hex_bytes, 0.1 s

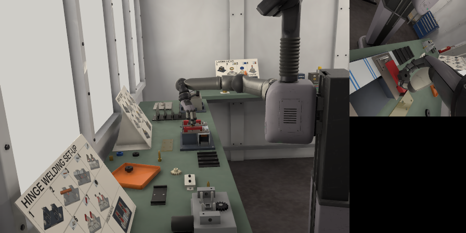R 62 433 1530, 0 100 0, 27 0 -96, 24, tips 11 20 104, 19 57 105, 4 56 105, -9 36 47. Base. Camera 1403, -1 25 97, 100 5 0

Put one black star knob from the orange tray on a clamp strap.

8008008007FE802A8EE1B800800800800800800800800800800800800800800800
